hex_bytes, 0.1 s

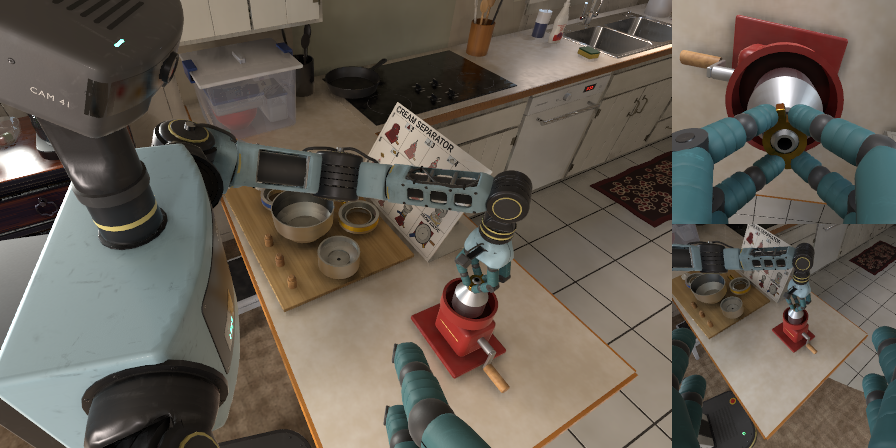R 98 203 72, 23 53 82, 97 -4 -25, 112, tips 19 -66 131, 19 66 131, -19 66 131, -19 -66 131. L 287 650 516, 0 100 0, -59 0 81, 6, tips 19 10 129, 19 -12 129, -19 -7 128, -19 12 129. Base. Camera 864, 0 69 72, 100 0 0

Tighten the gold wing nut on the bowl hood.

8008008008008008000008008008008008008008008008008008008008008008007FD8097E9FFF800800800800800800800800800800800800800800800
